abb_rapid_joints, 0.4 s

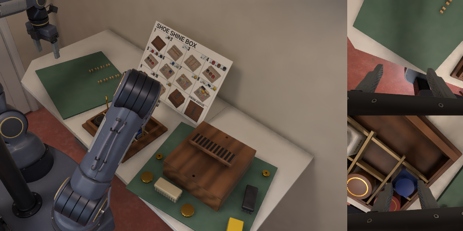R joints -20 36 12 103 -30 56 8, 415 -32 965, 0 0 -100, 67 -74 0, 45. L joints -2 0 -22 94 -19 80 -2, 356 407 1119, 0 0 -100, 26 -96 0, 80. Torso joints 530. Base. Camera -108 -627 1825, 55 44 -71, 66 -75 5
T_ROB_R: MoveAbsJ [-19.7,35.9,12.3,102.8,-29.5,56.3,8.1], vmax, fine, tool0;
T_ROB_R: g_MoveTo 45.0;
T_ROB_L: MoveAbsJ [-2.4,0.0,-21.5,93.9,-19.3,79.9,-1.5], vmax, fine, tool0;
T_ROB_L: g_MoveTo 80.4;
Set_torso [529.5];
Set_base [0.0,0.0,0.0];

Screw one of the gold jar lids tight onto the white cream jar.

T_ROB_R: MoveAbsJ [-19.4,29.1,14.9,100.6,-26.3,65.0,2.8], vmax, fine, tool0;
T_ROB_R: g_MoveTo 62.0;
Set_base [0.0,-0.1,0.0];
